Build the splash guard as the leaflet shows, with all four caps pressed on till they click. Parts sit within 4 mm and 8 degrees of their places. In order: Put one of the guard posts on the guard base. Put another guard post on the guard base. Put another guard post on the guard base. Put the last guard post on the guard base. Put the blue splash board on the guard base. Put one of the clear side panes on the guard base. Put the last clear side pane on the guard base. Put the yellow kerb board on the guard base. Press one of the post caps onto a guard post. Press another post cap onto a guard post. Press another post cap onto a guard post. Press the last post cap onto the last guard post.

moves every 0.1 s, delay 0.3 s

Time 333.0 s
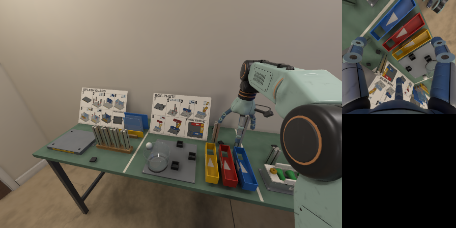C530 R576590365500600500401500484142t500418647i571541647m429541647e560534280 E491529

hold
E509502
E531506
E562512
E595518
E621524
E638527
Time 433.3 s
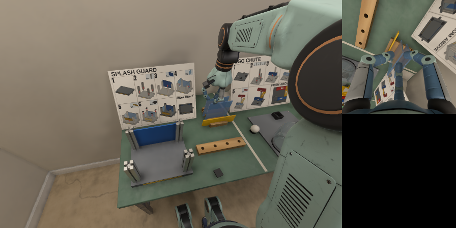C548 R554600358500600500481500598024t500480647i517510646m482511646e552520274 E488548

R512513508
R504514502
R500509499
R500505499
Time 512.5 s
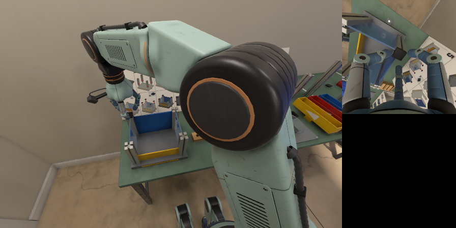C548 R458598335500600501481500598044t500470646i526515646m474515646e521527275 E488548

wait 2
Rt500503500i497498500m504498500
hold
Rt500503501
Rt500503500i497498500m504498500
Rt500504500i497498500m504498500
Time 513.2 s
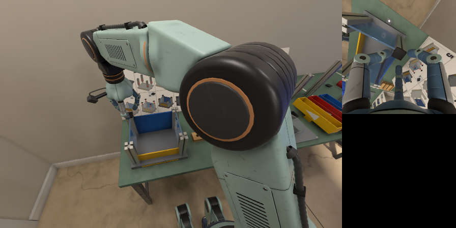C548 R458598335500600501481499598039t500472646i524514646m476513646e521527275 E488548

Rt500504500m504498500
Rt500504500i497498500m504498500
Rt500504500i497498500m504498500
Rt500504500i497498500m504498500
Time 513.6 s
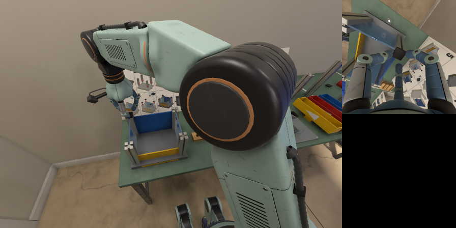C548 R458598335500600501481499598031t500476646i521512646m480511646e521527275 E488548

Rt500504500i497498500m504498500
Rt500504500i497498500m504498500
Rt500504500i497498500m504498500
Rt500504500i497498500m504497500
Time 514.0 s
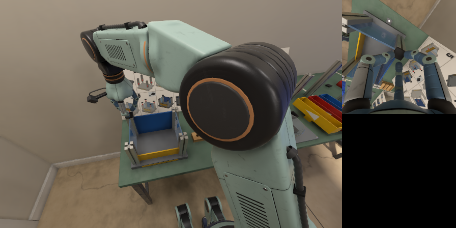C548 R458598335500600501481499598022t500481646i518510646m485509647e521527275 E488548

Rt500504500i497498500m504497500
Rt500504500i497498500m504497500
Rt500504500i501501500m505498500
Rt500504501m505498500
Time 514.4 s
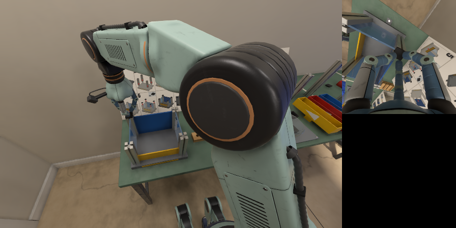C548 R458598335500600501481499598012t500486646i514508646m489506647e521527275 E488548

Rt500504501m505497500
Rt500505500
Rt500504498i497498499m505497497
Rt500507496i492495497m509495494
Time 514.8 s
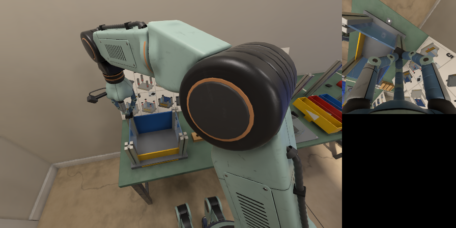C548 R458598335500600501481499598006t500491647i515509646m494504647e521527275 E488548

Rt500504497i495497498m506496496
Rt500504498
Ri499500500
Rt500503500i499500502m500498500
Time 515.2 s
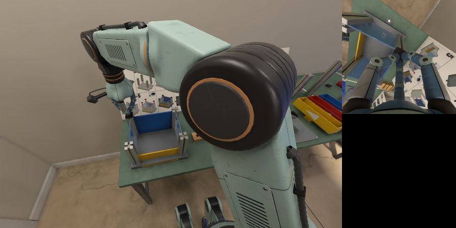C548 R458598335500600501481499598000t500493646i511506645m496504647e521527275 E488548

R500502500t500502500
R501504500i498499501m500498500
R502506500i496498500
R501507500i496497500
R500507500i496497500
R500508500i495497499
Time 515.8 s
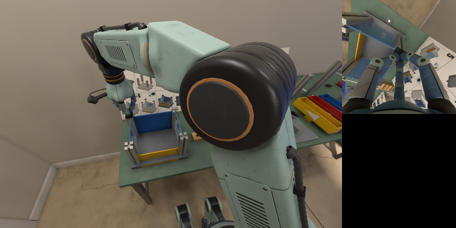C548 R459599335500600501481500598001t500493647i510506647m495505648e521527275 E488548

R500510500t500512493i485492490m515490490
R500513500t500524484i472484476m528483475
R499515500t500532476i464480463m537477461
R499516499
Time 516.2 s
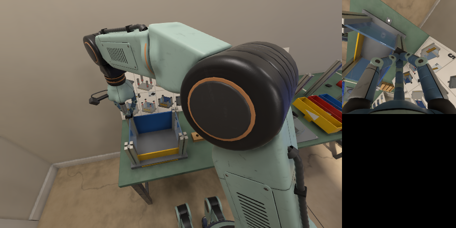C548 R459600335500600501481499598000t500493647i508504647m495504647e521527276 E488548

R498517500i465481465m535477463
R498519500t500529478
hold
R498520500
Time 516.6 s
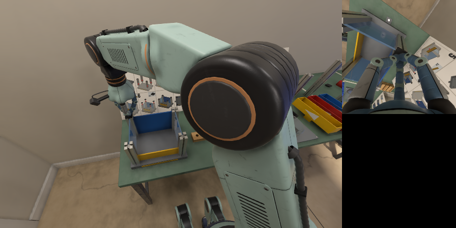C548 R459600336500600501481498598000t500496645i506503645m497505646e521527276 E488548

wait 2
R498517500
R498515500
R498510500
R498505500
R498500500
R498496500
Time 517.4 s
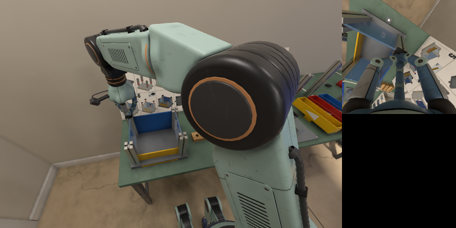C548 R459600335500600501481499598000t500495645i507503645m497505646e521527276 E488548

R499494500
R499494500
hold
R500499500
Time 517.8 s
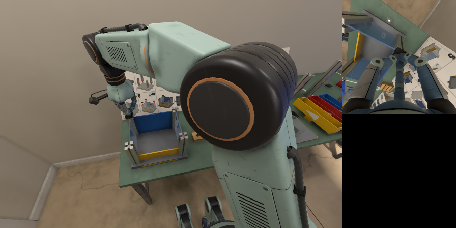C548 R459598335500600501481500598000t500495645i506503646m497504646e521527275 E488548

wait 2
Rt500524482i470483473m530480471
Rt500518488i477487481m524484480
Rt500512492i484491488m517489487
Rt500506496i493495494m509494494
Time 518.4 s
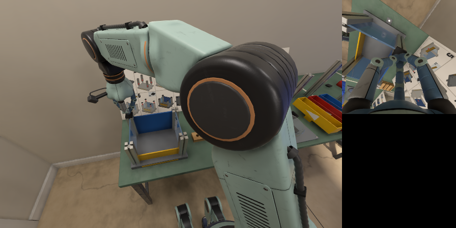C548 R459598335500600501481499598000t500494646i507503646m497504646e521527275 E488548

Rt500501499i499499499m503498499
Rt500501499
Rt500501499i498499499m502499499
Rt500495500i503502500m497502500
Rt500484501i513507501m485508501
Rt500477500i519511500m478513500
Rt500481500
Rm488506499
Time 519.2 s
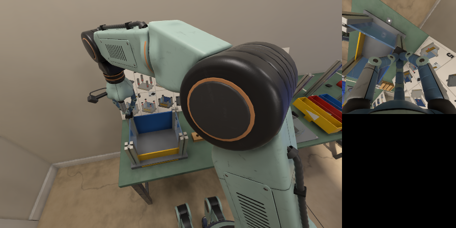C548 R459598335500600501481499598008t500487646i512505646m492507647e521527275 E488548

Rt500497500i503503500m495502500
Rm498500500
Rt500501500m500499500
hold
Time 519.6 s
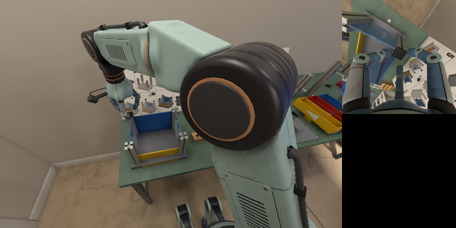C548 R459598335500600501481499598047t500468646i527515646m473517647e521527275 E488548

hold
R499501501i499500500
R499503502500501500500t500501500m500499500
R500506502500502500500
R500508502500502500500
R499508501
R499508500
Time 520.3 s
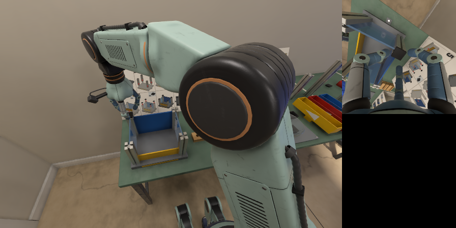C548 R458598336500600501482499598045t500469646i527515646m473516647e521528276 E488548

R499507500
R499505500
R500502500
R500501500
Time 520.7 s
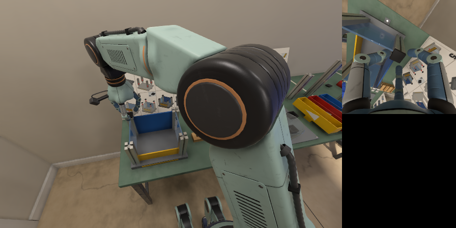C548 R458602336500600501483500599045t500470646i526515646m473515647e520529276 E488548

hold
hold
Rt500504500i496498500m504497500
hold
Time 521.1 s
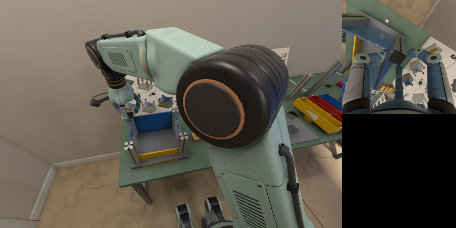C548 R458603336500600501483500599045t500470646i526515646m473515647e520529277 E488548

Rt500504500m505497500
Rt500504500i496498500m505498500
Rt500504500m505498500
Rt500499500i497498501m501500500
Rt500502499i498499499m504498498
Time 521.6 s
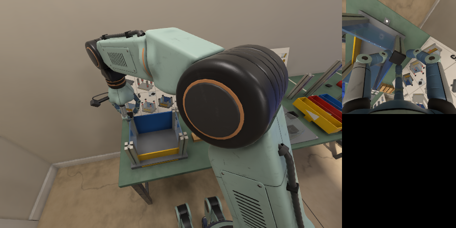C548 R458603336500600501483499599036t500474646i523513646m477513647e520529277 E488548

R500500500t500506498i494497497m508495496
Rt500510496i490495495m512493494
hold
Rt500508497i490495496
Rt500506498i491496496m509495496
Rt500504498i493497497m508496497
hold
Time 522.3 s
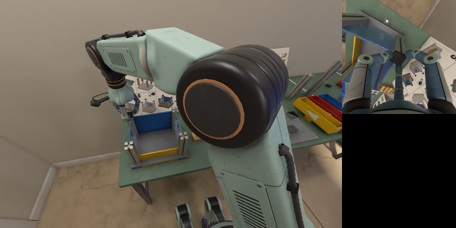C548 R458603336500600501483500599032t500476646i521512646m479512646e520529276 E488548

hold
R500499500
R500498500
R501497500
R501497500
R500497500
R500498499
hold
R501499500
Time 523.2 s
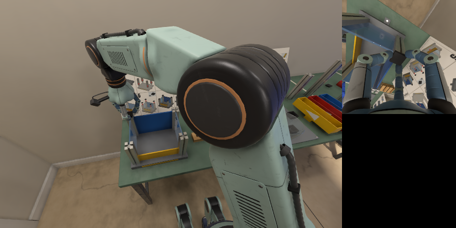C548 R458602336500600501483499599032t500476646i521512646m479512646e521528276 E488548

Rt500506498i491496496m509495496
Rt500507498i490495496m510494496
Rt500508498m511494496
Ri490495496
hold
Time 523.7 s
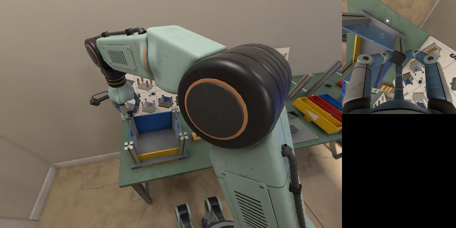C548 R458602336500600501483499599031t500476646i521512646m479511646e521528276 E488548

Rm511494495
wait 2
R500500500
R499501500
R499502500500499500500
R500503500
R500503499500499501500
R499501499500499501500
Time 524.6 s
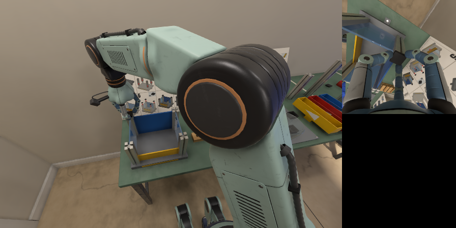C548 R458602336500600500482500598031t500477646i521512646m480511646e520528276 E488548

R499500500500499500500
R500500500
hold
hold
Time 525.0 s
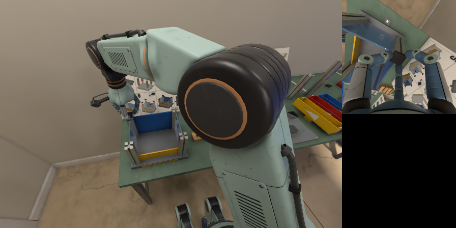C548 R458603336500600500481500598031t500477646i521512646m480511646e520528276 E488548

R500500500t500505498i492497497m508496497
Rt500502499i497499499m503499499
Rt500499500i501501500m499501500
Rt500497500i503502500m497501500
Rt500495500i504502500m496502500
Rt500489500i509505500m490506500
Rt500491500i507504501m492505500
hold
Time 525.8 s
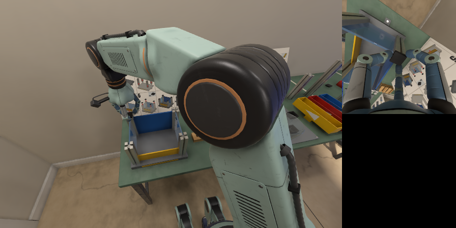C548 R458603336500600500481500598038t500473646i524513646m477513647e521528276 E488548

hold
hold
Ri500501500
hold
hold
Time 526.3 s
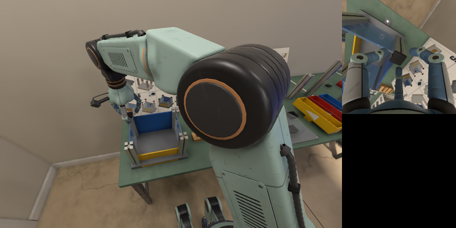C548 R458603336500600500481500598055t500464646i530518647m469518647e521528276 E488548

R500492500
R501484500
R507478500
R515476500
R525481500
R532489500
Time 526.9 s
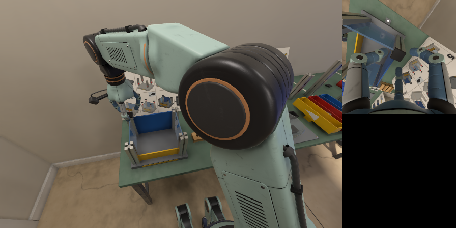C548 R459597336500600500481500598055t500464646i530518647m469518647e522527275 E488548

R536492501
R535492501
R536491501
R537491502
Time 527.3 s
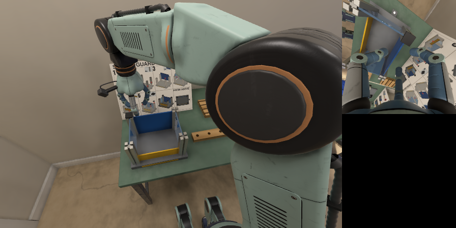C548 R472591336499600501481499598055t500464646i530518647m469518647e530522271 E488548

R537492503
R537493504
R537496504
R538498505
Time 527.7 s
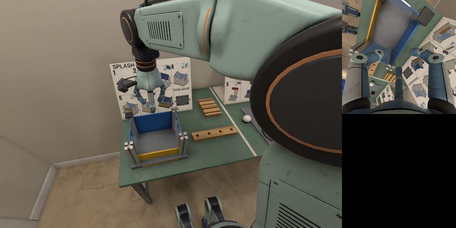C548 R488587337499600501481499598055t500464646i530518647m469518647e539517266 E488548

R537499506
R536500507
R537500507
R537500507
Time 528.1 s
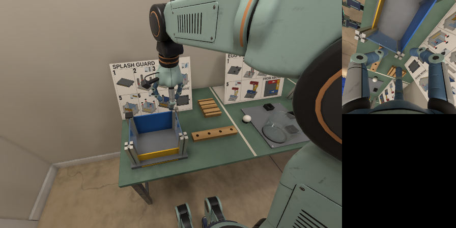C548 R505586339499600500481500598055t500464646i530518647m469518647e544515262 E488548

R537499508
R538500508
R538501508
R536501507
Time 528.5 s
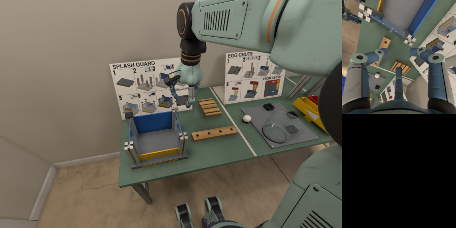C548 R521586342499600500481499598055t500464646i530518647m469518647e548514259 E488548

R536500507
R537500508
R538500508
R536500506
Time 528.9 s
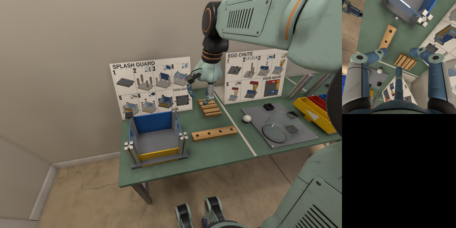C548 R537586345499600500481500598055t500464646i530518647m469518647e549514259 E488548

R528500504
R517500503
R509500502
R504500501
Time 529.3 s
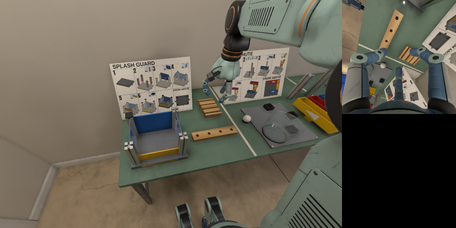C548 R552586348499600500481500598055t500464646i530518647m469518647e551514261 E488548

hold
hold
hold
hold
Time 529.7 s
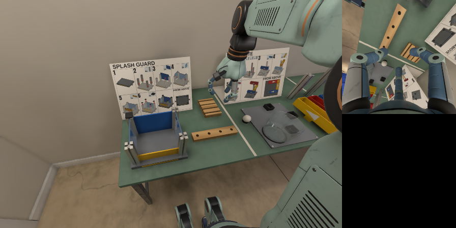C548 R555586348500600500481500598055t500464646i530518647m469518647e551515262 E488548

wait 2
B500498500
B501496500
R501501501 B501494500
R501501501 B500492500
B500490500
B500488500
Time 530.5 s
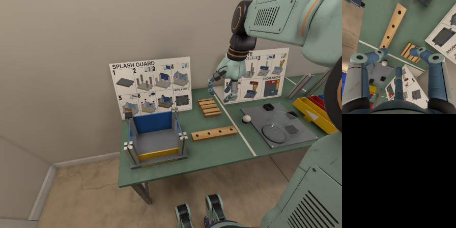C548 R555586348500600500481500598055t500464646i530518647m469518647e552515262 E488548

B501486500
B501484500
B501482500
B500481500
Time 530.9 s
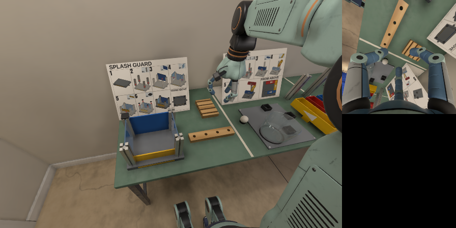C548 R555586348500600500481500598055t500464646i530518647m469518647e552515262 E488548

B500479500
B501477499
B501475499
B501474500
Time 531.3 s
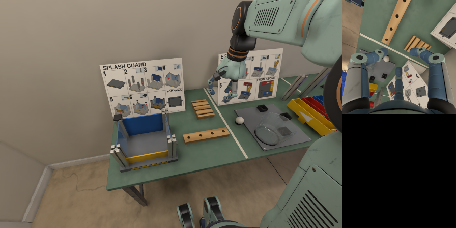C548 R555586348500600500481500598055t500464646i530518647m469518647e553515262 E488548

B501472500
B501470500
B501469500
B502468500
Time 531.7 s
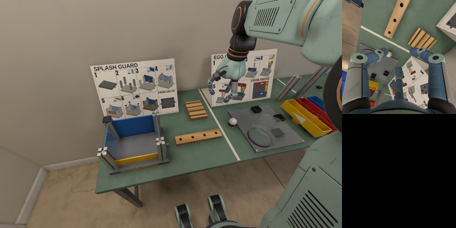C548 R555586348500600500481500598055t500464646i530518647m469518647e553515262 E488548

B502467500
B501466500
B501465499
B501464499
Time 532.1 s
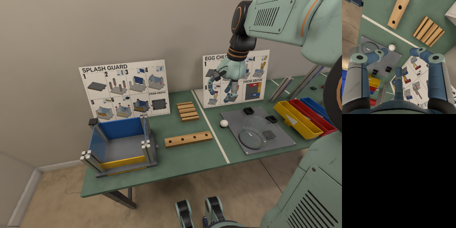C548 R555586349500600500481500598055t500464646i530518647m469518647e553515262 E488548

B501463500
B502463500
B502462500
B501461500
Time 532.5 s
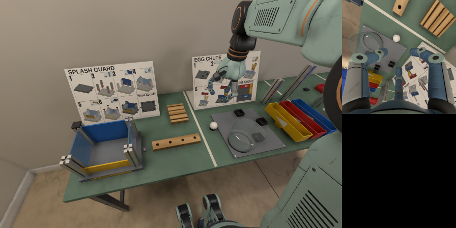C548 R555586348500600500481500598055t500464646i530518647m469518647e554515262 E488548

B501460500
B502460499
B502460499
B501459500
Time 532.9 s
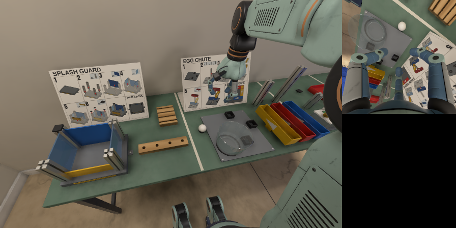C548 R555586348500600500481500598055t500464646i530518647m469518647e554515262 E488548

B501459500
B502460500
B502460500
B501461500
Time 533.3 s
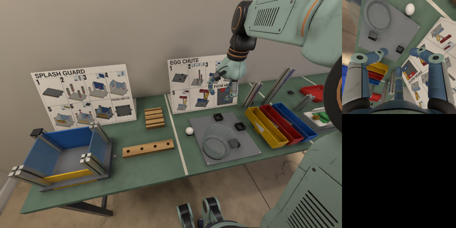C548 R555586348500600500481500598055t500464646i530518647m469518647e553515262 E488548

B501461499
B501462499
B502462500
B502461500
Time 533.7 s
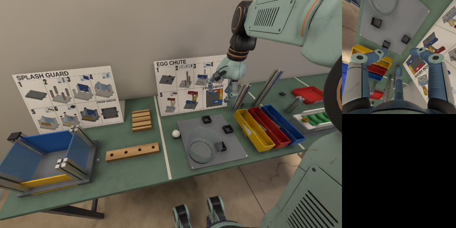C548 R555586348500600500481500598055t500464646i530518647m469518647e553515262 E488548

B502462500
B501463500
B501466500
B501467499
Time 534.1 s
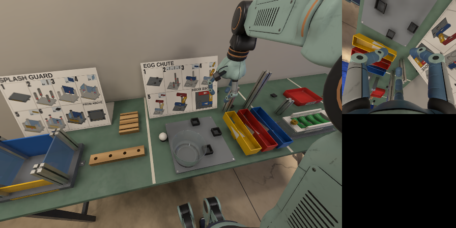C548 R555586348500600500481500598055t500464646i530518647m469518647e553515262 E488548

B501467499
B501468500
B501469500
B501471500
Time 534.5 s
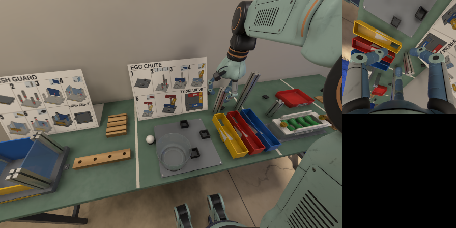C548 R555586348500600500481500598055t500464646i530518647m469518647e553515262 E488548

B501472500
B501474500
B501475500
B501478500
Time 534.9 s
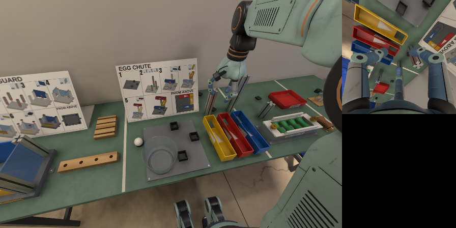C548 R555586348500600500481500598055t500464646i530518647m469518647e553515262 E488548

B501479500
B501481500
B501482499
B501484499
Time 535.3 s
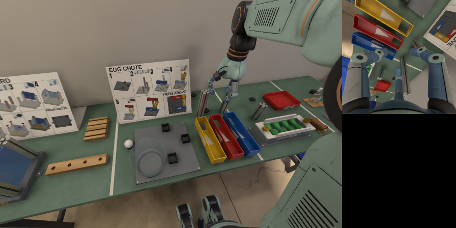C548 R555586348500600500481500598055t500464646i530518647m469518647e552515262 E488548

B500486500
B500489500
B500490500
B501492500
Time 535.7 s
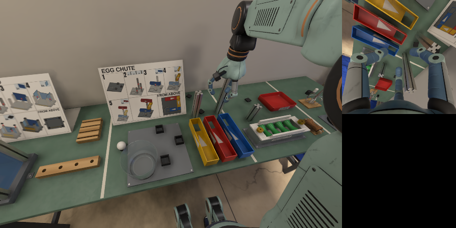C548 R555586348500600500481500598055t500464646i530518647m469518647e552515262 E488548

B501494500
B500496500
hold
hold
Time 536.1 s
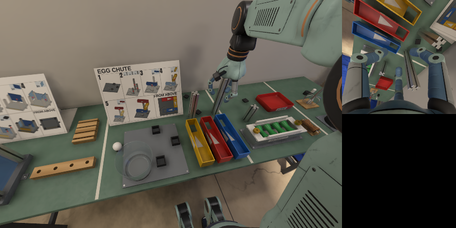C548 R555586348500600500481500598055t500464646i530518647m469518647e551515262 E488548

hold
hold
hold
R499497501500504500500
